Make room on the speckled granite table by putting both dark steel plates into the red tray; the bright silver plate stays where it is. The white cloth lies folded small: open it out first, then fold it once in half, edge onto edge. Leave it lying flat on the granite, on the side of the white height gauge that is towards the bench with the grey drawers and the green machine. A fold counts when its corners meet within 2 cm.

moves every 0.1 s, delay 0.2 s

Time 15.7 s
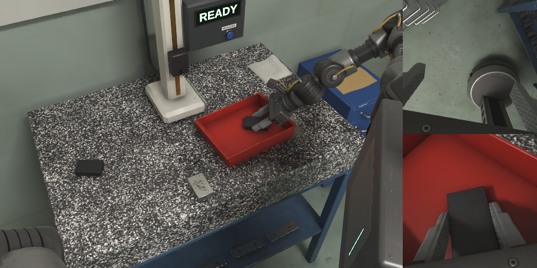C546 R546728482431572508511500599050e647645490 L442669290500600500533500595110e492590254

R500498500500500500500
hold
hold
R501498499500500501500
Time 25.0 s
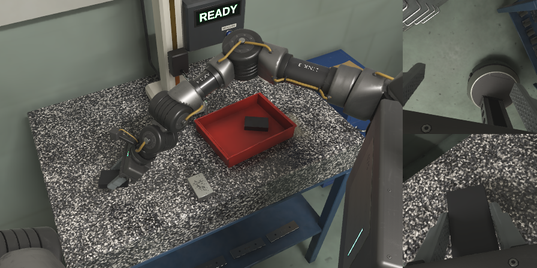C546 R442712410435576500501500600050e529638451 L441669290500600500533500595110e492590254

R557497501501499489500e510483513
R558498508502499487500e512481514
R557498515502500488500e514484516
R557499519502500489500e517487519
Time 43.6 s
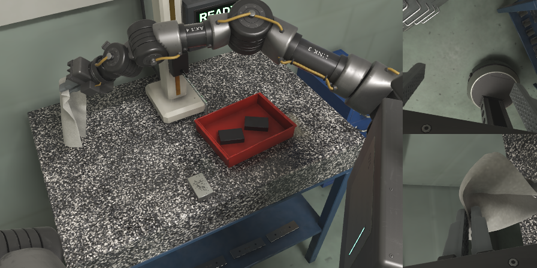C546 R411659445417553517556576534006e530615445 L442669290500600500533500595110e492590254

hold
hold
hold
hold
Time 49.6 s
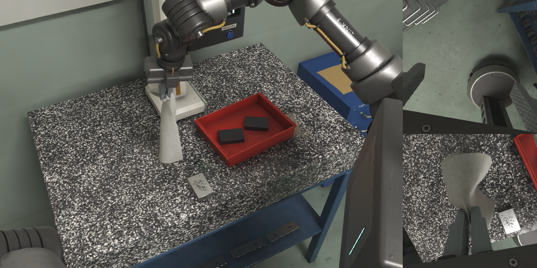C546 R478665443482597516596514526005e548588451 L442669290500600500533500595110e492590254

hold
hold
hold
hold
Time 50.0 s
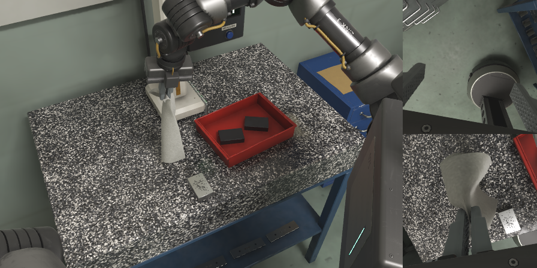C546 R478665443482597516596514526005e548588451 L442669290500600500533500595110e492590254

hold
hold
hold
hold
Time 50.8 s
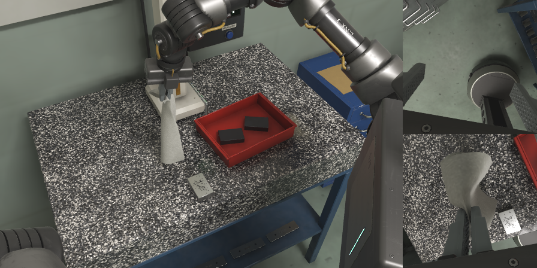C546 R477667443482597516596514526005e548589451 L442669290500600500533500595110e492590254

R486531495500500503500
R481529493501500504500
R476527490502500504500
R472526489502501505500
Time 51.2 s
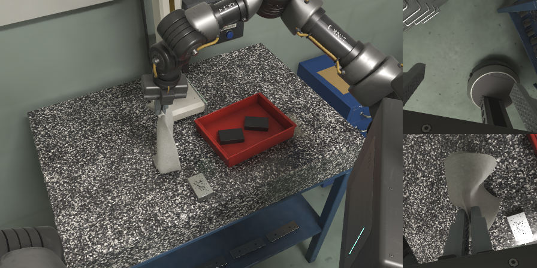C546 R472679441479596516595517526006e543596453 L442669290500600500533500595110e492590254

R470526488502501505500
R471525488502501505500
R471525488502501505500e481520479
R471525489503501506500e482520478
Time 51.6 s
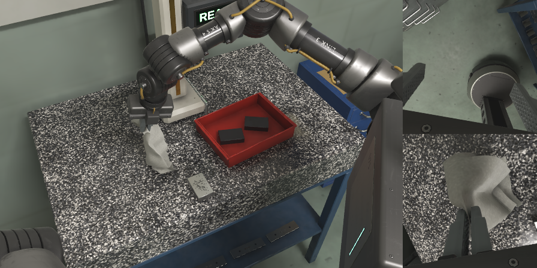C546 R461690437473595518594522525006e535605447 L442669290500600500533500595110e492590254

R472525489503501506500
R473525489502501505500
R473526489502501505500
R473526489503500506500
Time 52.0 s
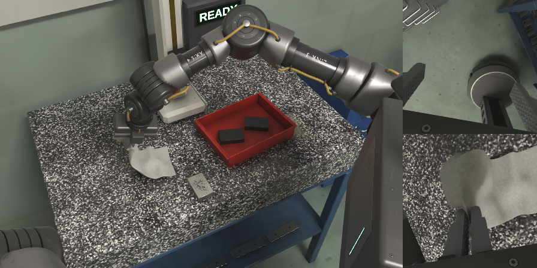C546 R449701432466592522593528525006e527614438 L442669290500600500533500595110e492590254

R473525489503500506500
R474525490502501505500e490535477
R475526490502501505500e491541477
R477526491503500506500e493542477
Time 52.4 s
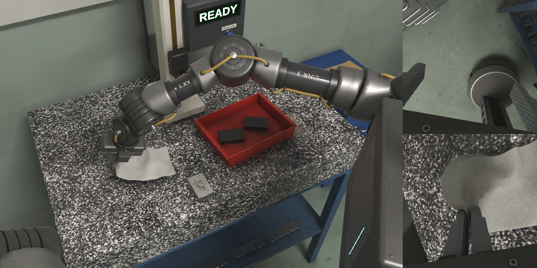C546 R437712427460588525591534526006e520626427 L442669290500600500533500595110e492590254

R483524494e496536478
R489521496501500503500
R492518497
R494517498501500502500
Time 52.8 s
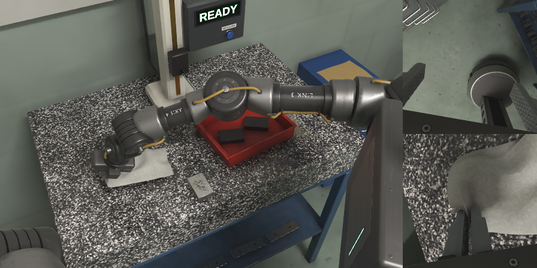C546 R429723424455585527589538526006e517643417 L441669290500600500533500595110e492590254

R496515498
R497510498
R498505500
R500503500
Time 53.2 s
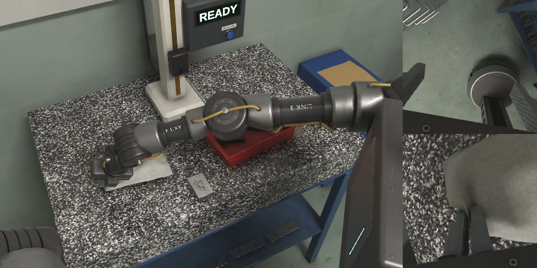C546 R427729423454584528588540526006e517652410 L442669290500600500533500595110e492590254

hold
hold
hold
R498502500499500500510
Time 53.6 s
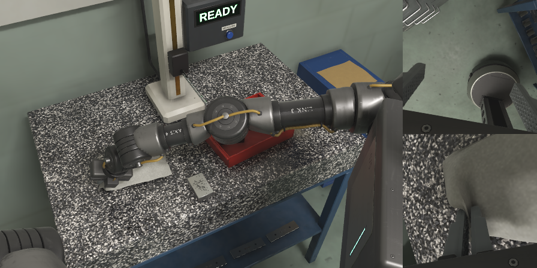C546 R426730423453584529588540527005e517653408 L442669290500600500533500595110e492590254

R495501499499500501520
R494501498e501511482
R495500498500500500500e501508484
R498501499e501505491
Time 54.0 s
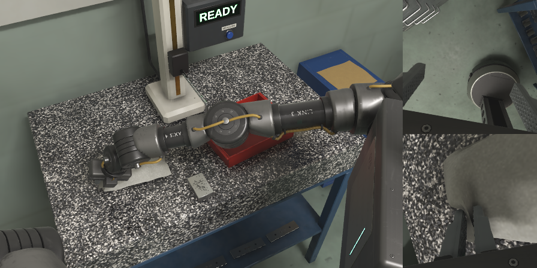C546 R425729423453583528587541526017e517655406 L442669290500600500533500595110e492590254

R499500500e499500498
R499494500500499500500e499492505
R499487501501497500500e497485511
R500482502501495499500e498480519
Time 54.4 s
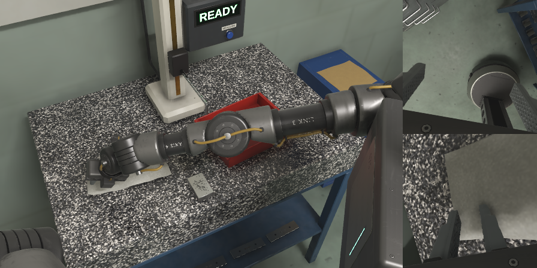C546 R424729422453584528588540527025e518657401 L442669290500600500533500595110e492590254

R502481504502493499500e499481529
R503481505502491499504e500479534
R504486506503488498500e503481535
R505493506504484498506e503484534
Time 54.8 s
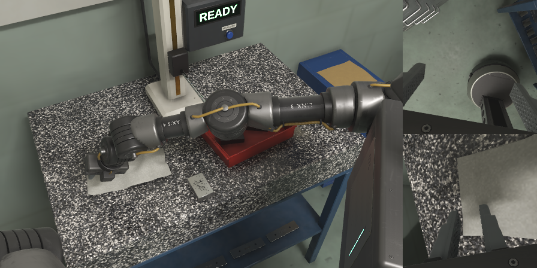C546 R424722423452583526585539535026e517650409 L442669290500600500533500595110e492590254

R505497507504482497500e505487531
R505496508504481497503
R508499508505481497500
R507496510505481498503
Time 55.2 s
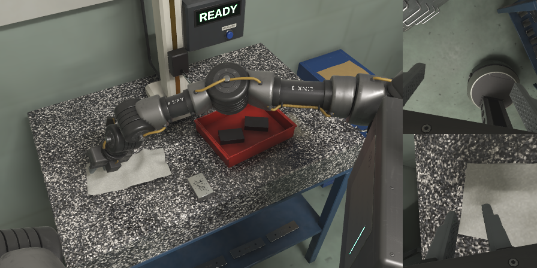C546 R426719426449584520576533556035e518642423 L442669290500600500533500595110e492590254

R509499510504481497500
R508499510504481497503
R508499510505481498500
R509499510505482498500
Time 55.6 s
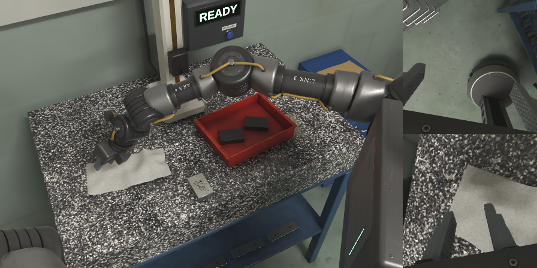C546 R429718430448585511559526577041e521638434 L442669290500600500533500595110e492590254

R509498511504482497500
R509499510504481497505
R509499511505481497500
R509499510505481498503e506498513
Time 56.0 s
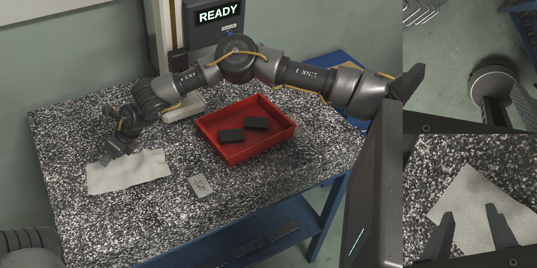C546 R433717434449586503536518591046e525634441 L442669290500600500533500595110e492590254

R508498510504482498500
R509499511504482497500
R509499510505481497500e505500509
R509499511505481497505e505504510
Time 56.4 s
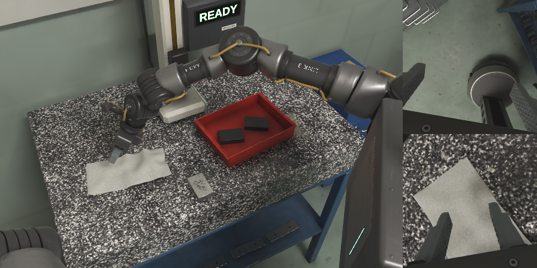C546 R436717439452588496511510599049e527633447 L442669290500600500533500595110e492590254

R509499511505482497500e504499507
R508499510505483498500e502498503
R507499508504486498500
R505500505502490498500
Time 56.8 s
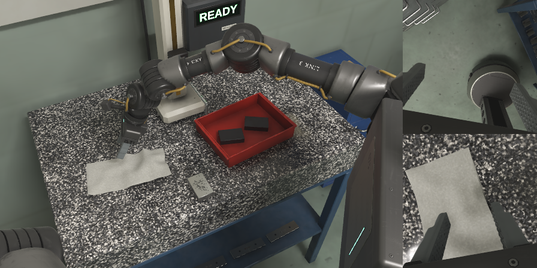C546 R440716443458590490483503599054e529633450 L442669290500600500533500595110e492590254

R502499503
R501499501500499500500
hold
hold
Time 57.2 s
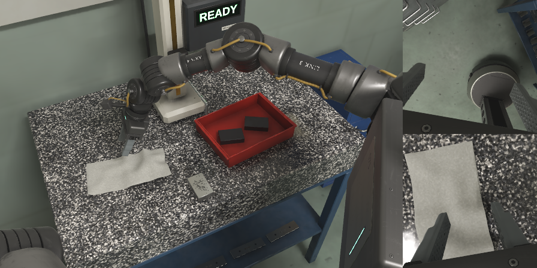C546 R442716445461591488472501596054e529632451 L442669290500600500533500595110e492590254

R495507498500500500503
R489515496
R485521494501500500500
R483522494
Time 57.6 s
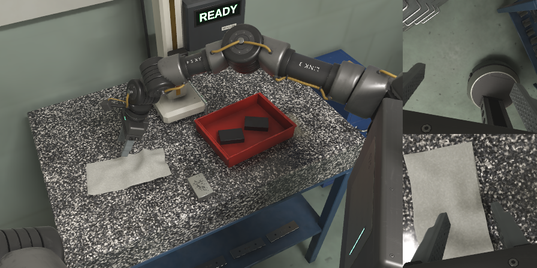C546 R440718445461591488472501596056e529633450 L442669290500600500533500595110e492590254

R486522494
R490518497
R495513499
R499510500
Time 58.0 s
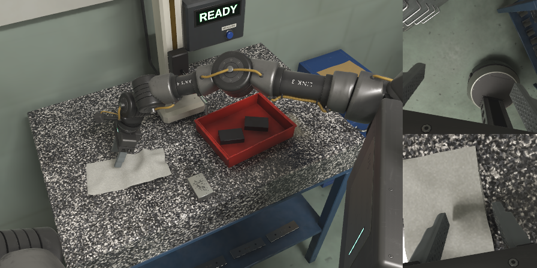C546 R435726443461591488472500596057e523644439 L441669290500600500533500595110e492590254

R500507500
R499504500
hold
hold
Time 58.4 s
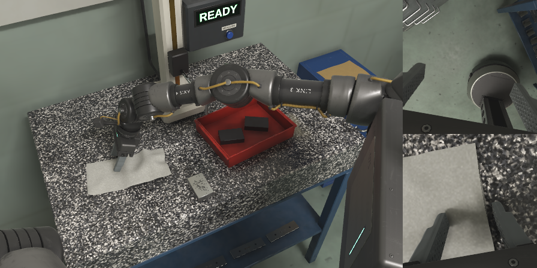C546 R433731442461591489472500596057e522650435 L442669290500600500533500595110e492590254

hold
hold
R501501500
R501502500
hold
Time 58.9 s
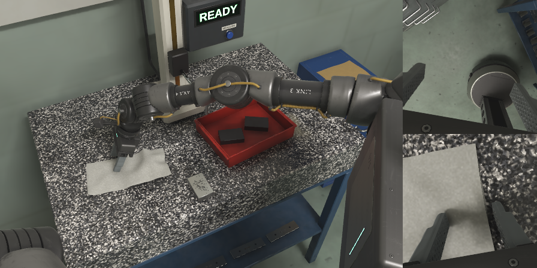C546 R433731442461591488472500596056e522650434 L442669290500600500533500595110e492590254

hold
hold
R500501500
hold
R500500500
hold
hold
hold
R500501500
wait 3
R501501498500500500491
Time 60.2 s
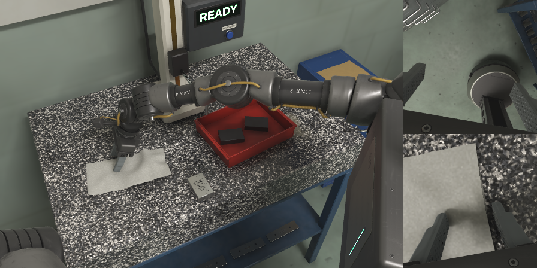C546 R433731442461591488472500596056e522650434 L442669290500600500533500595110e492590254

R501501496500500500482
R502501495
R502501495501500500480
R501501496
R501501496500500500490
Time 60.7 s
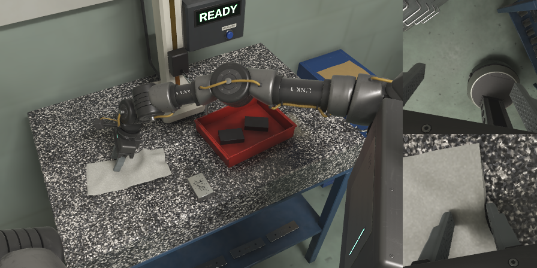C546 R434731441461591488472500596038e522649436 L442669290500600500533500595110e492590254

R501501494
R502501495
hold
hold
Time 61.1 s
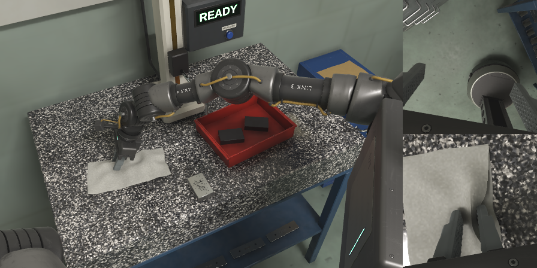C546 R434731439460591489472500596020e523647437 L442669290500600500533500595110e492590254

hold
hold
R500499499500500499490
R501497498500500499490
R500497498500500500490
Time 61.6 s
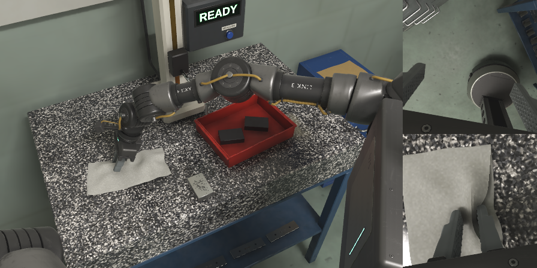C546 R435731438461591489472500596020e523647437 L442669290500600500533500595110e492590254

R500497499500500501493
R500494499500500500490
R501490499
R501487498
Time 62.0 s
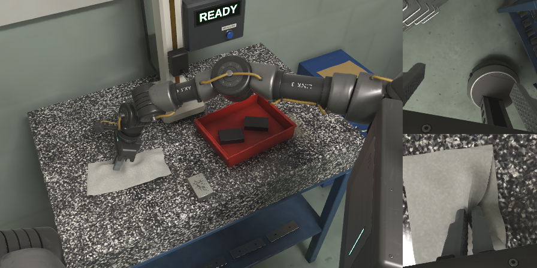C546 R435730437461591489472500596003e523646437 L442669290500600500533500595110e492590254

R501487498
R501487497
R501490497
R500495499
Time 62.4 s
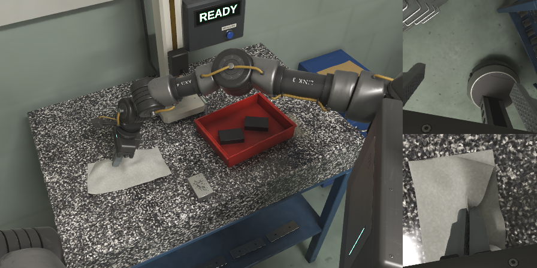C546 R435726437461591489472500596002e523642439 L442669290500600500533500595110e492590254

hold
R500500500
hold
hold
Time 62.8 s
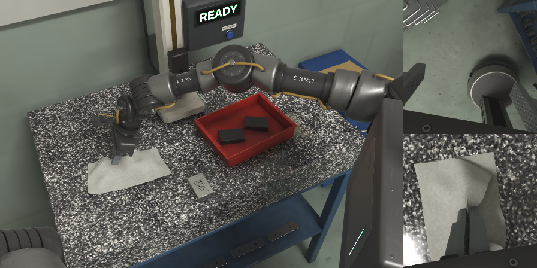C546 R435723436461591489472500596002e523640439 L442669290500600500533500595110e492590254

R502491495
R504483489
R507476482501500499500
R509473474501500498500
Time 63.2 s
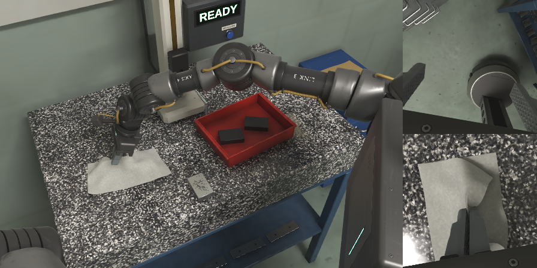C546 R435721434461591489472500596002e524639440 L442669290500600500533500595110e492590254

R511476467
R512484463500500498500
R512493461500500498500
R511501461500500498500
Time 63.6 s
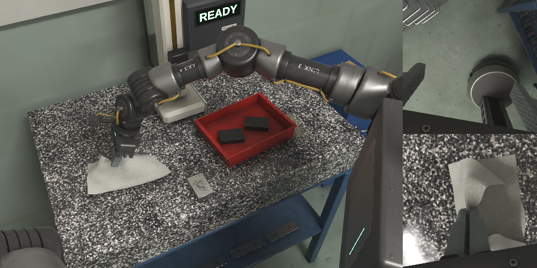C546 R439712425462592490472499596002e525629440 L442669290500600500533500595110e492590254

R512511462
R511518464500499499500
R510525468500500498500
R508529473
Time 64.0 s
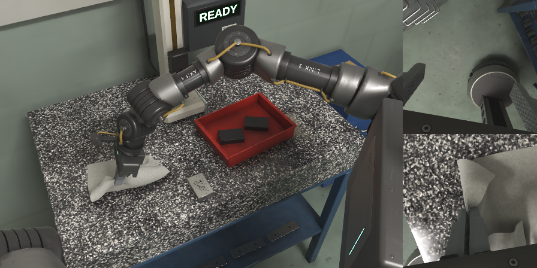C546 R444713406465593490472500596002e523626436 L442669290500600500533500595110e492590254

R507530480501500499500
R504525486
R502518492
R502513496
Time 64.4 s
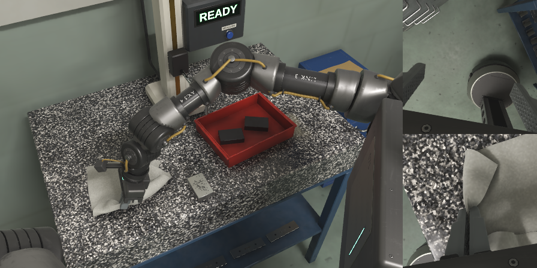C546 R447723397466594491472500596002e521633431 L442669290500600500533500595110e492590254

R501507499
hold
hold
hold
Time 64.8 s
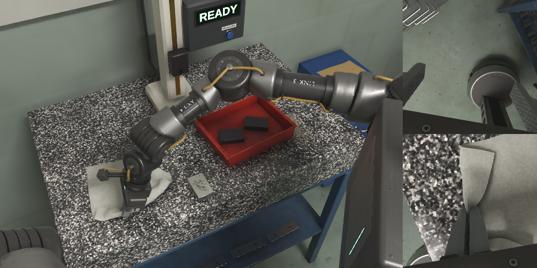C546 R448729394466594491472499596002e520637429 L442669290500600500533500595110e492590254

hold
R501500497500500499513
R502500494500500499526
R503500492500500500500
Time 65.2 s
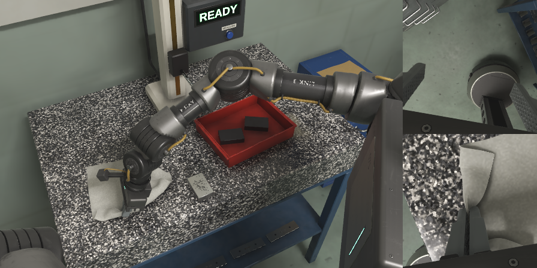C546 R448729394466594491472499596002e520637429 L442669290500600500533500595110e492590254

R502499493
R501499496
R501498498
R501492500
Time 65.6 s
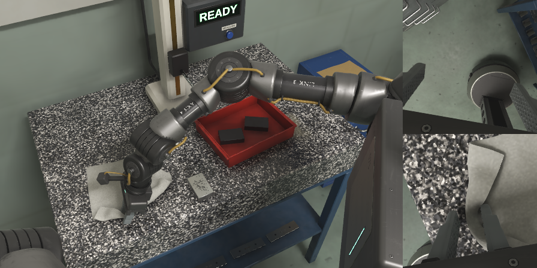C546 R449729392467594491472499596028e519637427 L442669290500600500533500595110e492590254

R500483501
R501473504
R503469511500499500505
R508473527500494500500
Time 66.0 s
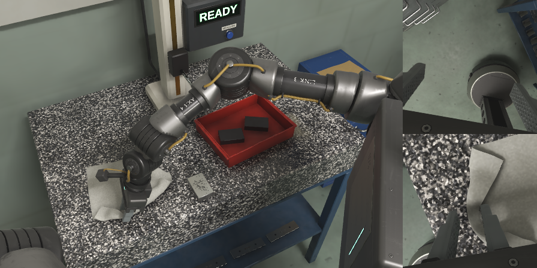C546 R449724392467594491472499596028e520635428 L442669290500600500533500595110e492590254

R514480542500489499510
R517487552499488499500
R517491553499488499504
R517492553500488499500
